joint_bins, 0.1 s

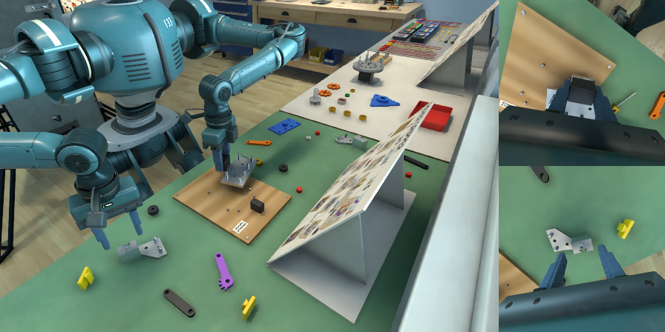R joints 88 77 -100 125 -97 81 67, 352 -321 893, 0 -1 -100, -32 -95 0, 54. L joints 87 16 -100 112 -96 82 -65, 338 -2 884, 0 0 -100, -31 95 0, 38. Torso joints 380. Base. Camera 796 -446 1352, -50 61 -61, 79 62 -2

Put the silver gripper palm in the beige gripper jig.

128 128 128 128 128 128 128 126 127 119 127 125 127 128 119 56 128 128 128 128
